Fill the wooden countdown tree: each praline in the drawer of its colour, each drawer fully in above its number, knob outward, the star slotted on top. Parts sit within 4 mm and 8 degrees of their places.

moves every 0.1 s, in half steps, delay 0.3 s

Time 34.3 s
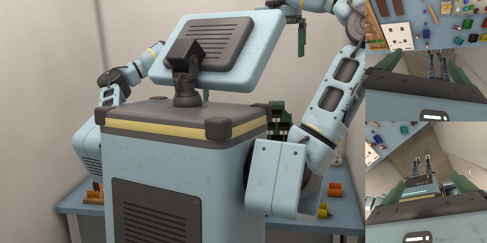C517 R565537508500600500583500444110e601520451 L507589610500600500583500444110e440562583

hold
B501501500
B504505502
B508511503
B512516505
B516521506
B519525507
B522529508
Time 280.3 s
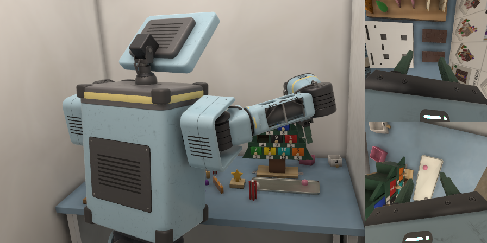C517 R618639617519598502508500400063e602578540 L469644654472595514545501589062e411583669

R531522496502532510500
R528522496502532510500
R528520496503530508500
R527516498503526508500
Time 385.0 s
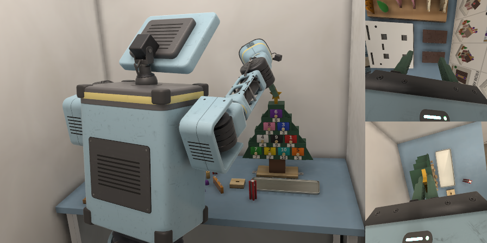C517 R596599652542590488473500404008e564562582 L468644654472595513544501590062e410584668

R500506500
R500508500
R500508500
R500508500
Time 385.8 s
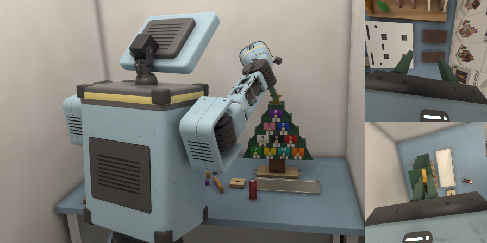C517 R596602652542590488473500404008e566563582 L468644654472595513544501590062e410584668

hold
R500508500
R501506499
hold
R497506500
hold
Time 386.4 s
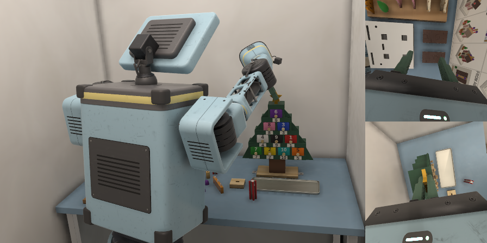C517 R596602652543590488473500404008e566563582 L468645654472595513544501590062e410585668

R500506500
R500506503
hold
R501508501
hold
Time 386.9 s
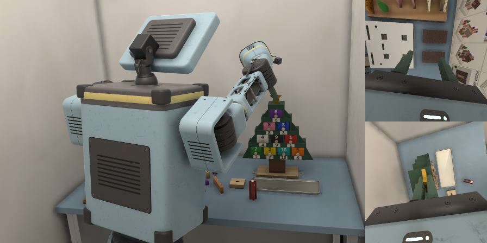C517 R596602652543590488473500404008e565563582 L468644654472595513544501590062e410584668

R503508500
R504508498
hold
R503506497
R504506496
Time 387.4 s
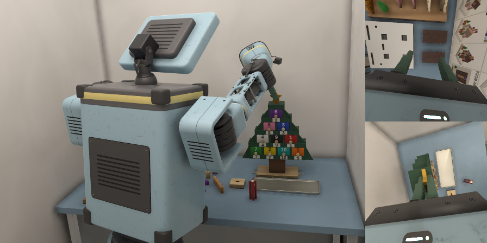C517 R596602652542590488473500404008e566563582 L468644654472595513544501590062e410584668

R503508494
R500508494
hold
R500506494
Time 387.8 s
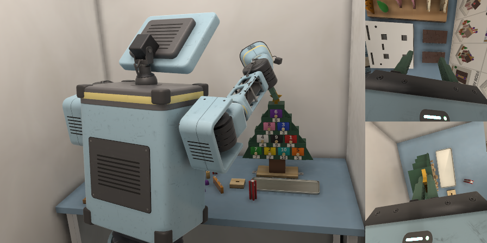C517 R596602652542590489473501404008e567562581 L468644654472595513544501590062e410584668

R497506494
R496508496
R494508497
R496508499
R494508500
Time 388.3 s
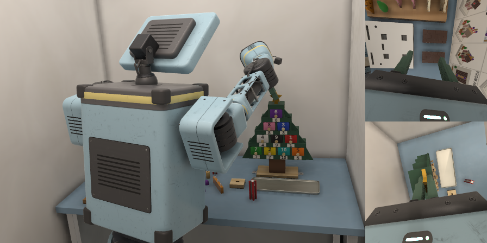C517 R596602651543590489473501404008e567562581 L468644654472595513544501590062e410584668

R493508502
R494508503
R496508504499500504500
R497508506
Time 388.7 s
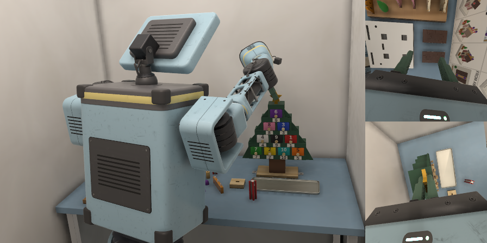C517 R596602652543589489472501404008e566562581 L468644654472595513544501590062e410584668

hold
R499508507
hold
R502508507
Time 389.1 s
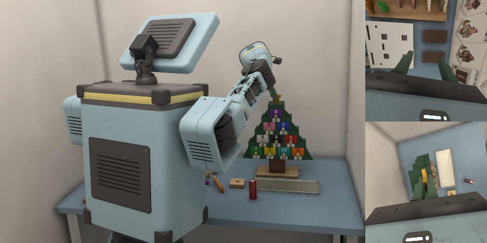C517 R596602652543590488472500404008e565563583 L468644654472595513544501590062e410584668

R502508504
R503508503
R504508501
R506508500
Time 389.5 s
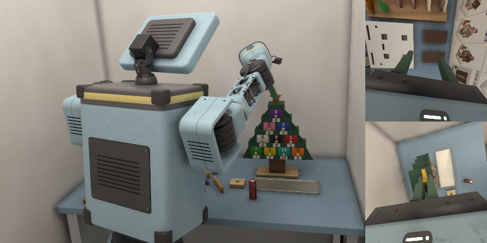C517 R596602652542590487472499404008e564563583 L468644654472595513544501590062e410584668

R506508497
hold
R505508494
R505508491
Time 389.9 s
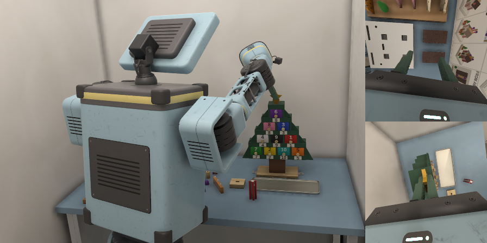C517 R596602652542590488472500404008e565563582 L468644654472595513544501590062e410584668

R504508493
R501508493
R500506492
hold
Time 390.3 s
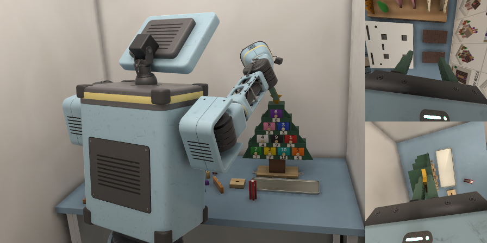C517 R597602651542590489473501404008e567562581 L468644654472595513544501590062e410584668

R498508490
R495508490
R494508492
R494508495
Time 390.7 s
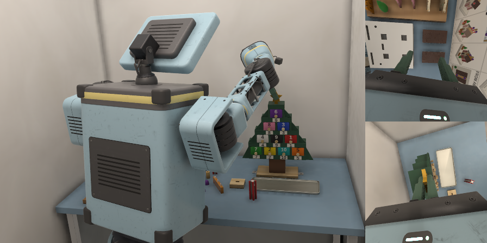C517 R597602651542590490473502404008e568562580 L468644654472595513544501590062e410584668

R496508499494498503500
R497508500
R499508501496498502500
R500508503
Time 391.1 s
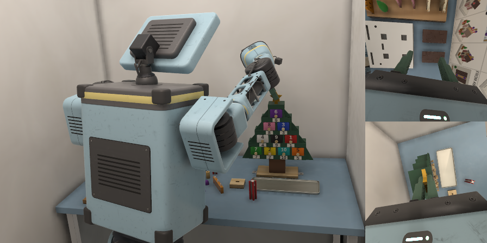C517 R596602651543590490473502404008e567562581 L468644654472595513544501590062e410584668

R502510504
hold
R503508503
R500508503
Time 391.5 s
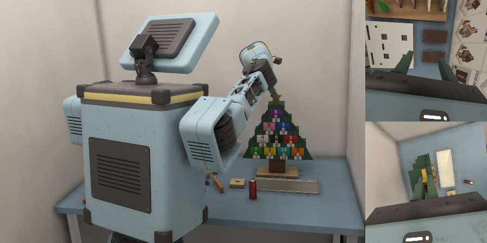C517 R596602652543590489474500403008e565563582 L468644654472595513544501590062e410584668

R500508506
hold
R499508507
R500508508
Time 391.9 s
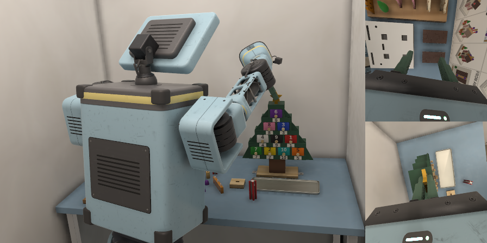C517 R596602652542590488474499403008e565563582 L468644654472595513544501590062e410584668

R502508510501498501500
hold
R502508513
R505508513
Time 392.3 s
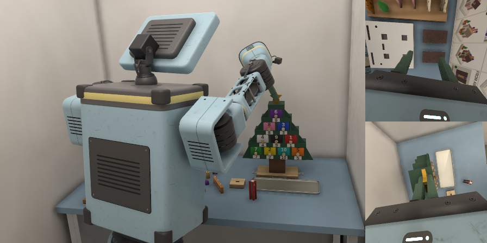C517 R596602652542590487474499404008e564564583 L468644654472595513544501590062e410584668

R506510514
R505510510503500500500
R504510504500500500500
R503502506
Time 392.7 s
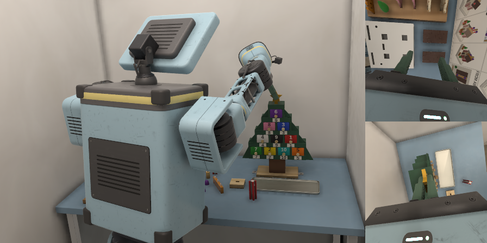C517 R597602652542590487474498404008e562564584 L468644653472595513544501590062e410584668

hold
hold
hold
hold
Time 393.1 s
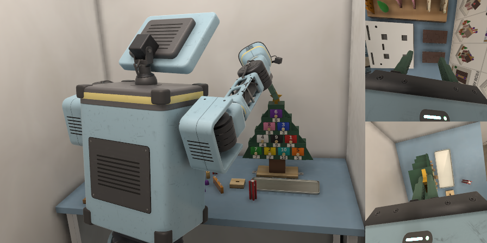C517 R597602652542590485473497404008e562564585 L468644654472595513544501590062e410585669

R501502501500500500500
hold
hold
hold
R500500500500500500500
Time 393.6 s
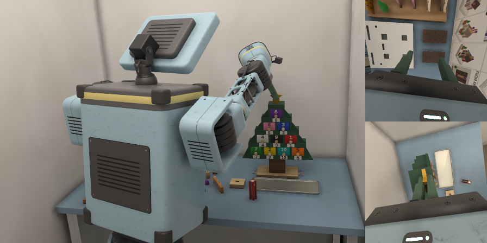C517 R597602652541590485473497404008e562564585 L468644654472595513544501590062e410584668

hold
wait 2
R500500500500500500532
hold
R500502500
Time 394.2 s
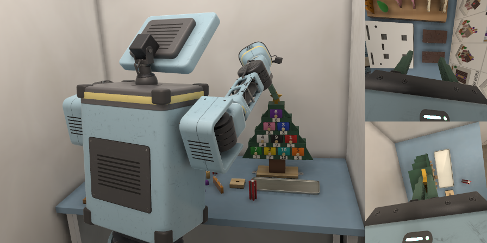C517 R597602652541590485473497404008e562564584 L468644654472595513544501590062e410584668

hold
hold
hold
hold
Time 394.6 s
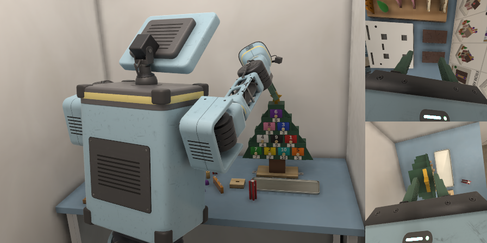C517 R597602652541590485473497404040e562564584 L468644654472595513544501590062e410584668

hold
R501502501
R501502501503498500500
hold
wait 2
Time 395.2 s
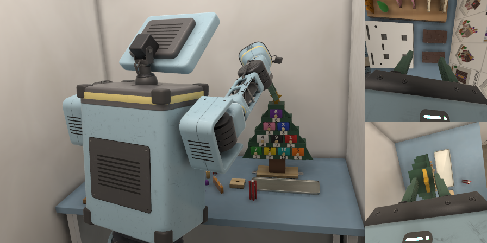C517 R597602652541590486473497404040e563564584 L468644654472595513544501590062e410584668

R496500502
R485498508
R471496514
R459492514501500499500
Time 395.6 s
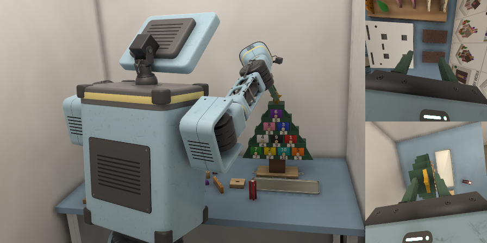C517 R597602652542590487474498403040e563564583 L468644654472595513544501590062e410584668

R456490511
R456488511
R456490508503500500500
R459494494
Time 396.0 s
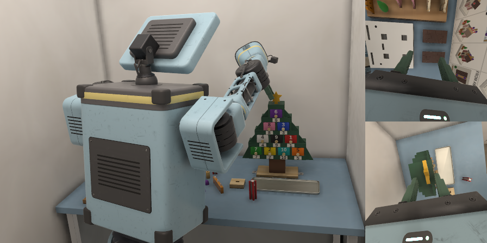C517 R590601655542590487474499403040e559563586 L468644654472595513544501590062e410584668

R463498476501502501500
R465506456502502504500
R466512440502502507500e562472449
R470524427502502507500e565472440
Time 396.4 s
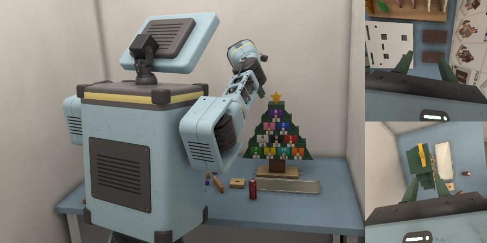C517 R581599655543590489474500403040e561560584 L468644654472595513544501590062e410584668

R475536421502502507500
R479544423500500508500
R484544427500500508500
R485540437499500507500
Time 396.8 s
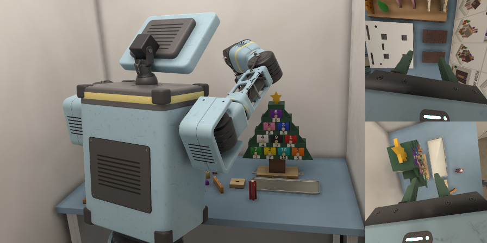C517 R574603641539591490473501404040e575555571 L468644654472595513544501590062e410584668

R486536448500500506500e530504465
R489528459500502506500
R492520471
R497512483
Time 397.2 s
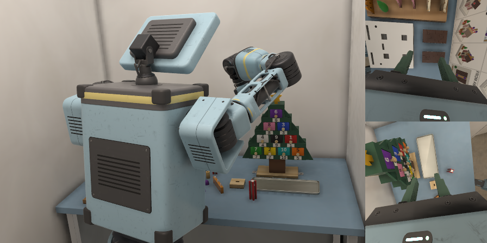C517 R570611627535593490473500404040e584556561 L468644654472595513544501590062e410584668

R500504494
hold
hold
hold
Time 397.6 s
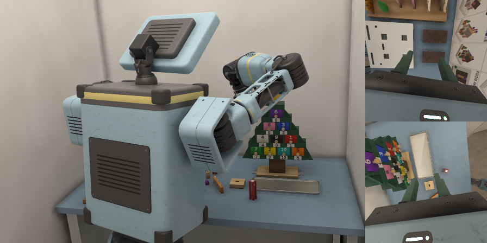C517 R569615621533594490472500404040e586557559 L468644654472595513544501590062e410584668

hold
hold
hold
hold
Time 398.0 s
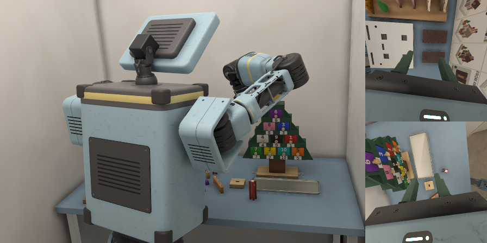C517 R569615621533594490472500404040e586557559 L468644654472595513544501590062e410584668

hold
hold
hold
hold
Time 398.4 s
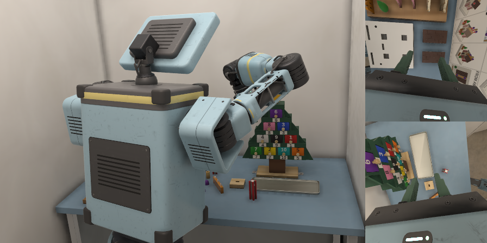C517 R569615621533594490472500404040e586557559 L468644654472595513544501590062e410584668

done
